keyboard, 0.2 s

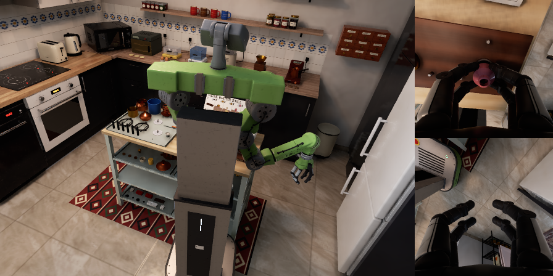R 582 998 1058, 3 100 -9, 96 0 27, 31, tips 18 -24 147, 18 23 146, -18 24 147, -18 -24 146. L 296 1053 1403, 0 100 0, 96 0 -26, 16, tips 18 16 146, 18 -16 145, -18 -17 145, -18 17 145. Base. Camera 1109, 3 58 82, 100 -6 0

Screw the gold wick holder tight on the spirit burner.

R> x1 L> f4 w1 x15
